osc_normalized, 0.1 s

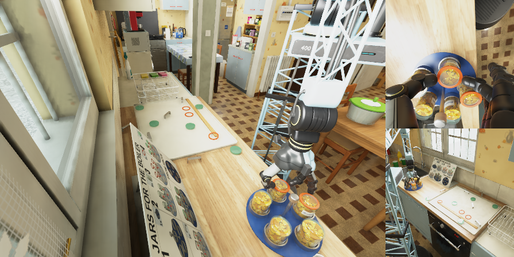R 628 -27 84, 2 2 -100, -54 84 1, 51, tips 0 -38 160, 30 95 177, 0 36 162, -30 94 177. Camera 1113 -154 589, -75 -34 -57, -43 90 2

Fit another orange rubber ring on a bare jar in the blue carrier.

[0.000, 0.000, 0.042, 0.000, 0.000, 0.000, 0.32, 0.000, 0.000, 0.000, 0.000, 0.000, 0.000, 0.000, 0.000, 0.000, 0.000, 0.000, 0.000]
